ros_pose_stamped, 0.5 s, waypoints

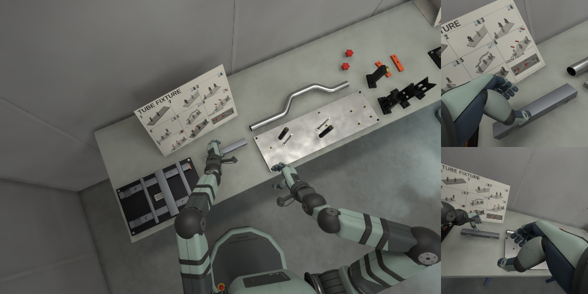R 457 -102 301, 11 43 -89, 98 -21 1, 47, tips 12 10 105, 18 69 105, 3 69 106, -11 69 102. L 649 64 86, 17 -42 -89, -94 -34 -2, 46, tips 12 -10 104, 17 -69 105, 3 -68 105, -10 -69 102. Base. Camera 348 106 1258, 26 -3 -97, -16 -99 -1
right_pose: {position: {x: 0.4568, y: -0.1016, z: 0.3009}, orientation: {x: -0.757, y: -0.611, z: -0.183, w: 0.139}}
right_gripper: {position: 0.0466}
right_thumb: {thumb_x: 0.0123, thumb_y: 0.0096, thumb_z: 0.1045}
right_index: {index_x: 0.0177, index_y: 0.0689, index_z: 0.1051}
right_middle: {middle_x: 0.0032, middle_y: 0.0687, middle_z: 0.1056}
right_ring: {ring_x: -0.0106, ring_y: 0.0688, ring_z: 0.1025}
left_pose: {position: {x: 0.6495, y: 0.0643, z: 0.0858}, orientation: {x: 0.794, y: -0.561, z: 0.195, w: 0.126}}
left_gripper: {position: 0.0456}
left_thumb: {thumb_x: 0.0123, thumb_y: -0.0103, thumb_z: 0.1044}
left_index: {index_x: 0.0173, index_y: -0.0689, index_z: 0.1053}
left_middle: {middle_x: 0.0029, middle_y: -0.0681, middle_z: 0.1052}
left_ring: {ring_x: -0.0105, ring_y: -0.0693, ring_z: 0.1020}
base: {forward: 0.0000, left: 0.0000, turn_left: 0.000}

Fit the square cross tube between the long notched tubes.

right_pose: {position: {x: 0.4570, y: -0.1010, z: 0.3008}, orientation: {x: -0.756, y: -0.613, z: -0.183, w: 0.138}}
right_gripper: {position: 0.0468}
right_thumb: {thumb_x: 0.0124, thumb_y: 0.0097, thumb_z: 0.1045}
right_ring: {ring_x: -0.0105, ring_y: 0.0686, ring_z: 0.1025}
left_pose: {position: {x: 0.6584, y: 0.0447, z: 0.0658}, orientation: {x: 0.761, y: -0.604, z: 0.188, w: 0.141}}
left_gripper: {position: 0.0459}
left_thumb: {thumb_x: 0.0124, thumb_y: -0.0100, thumb_z: 0.1044}
left_index: {index_x: 0.0172, index_y: -0.0691, index_z: 0.1053}
left_middle: {middle_x: 0.0029, middle_y: -0.0683, middle_z: 0.1052}
left_ring: {ring_x: -0.0110, ring_y: -0.0694, ring_z: 0.1026}
base: {forward: -0.0009, left: 0.0005, turn_left: 0.000}
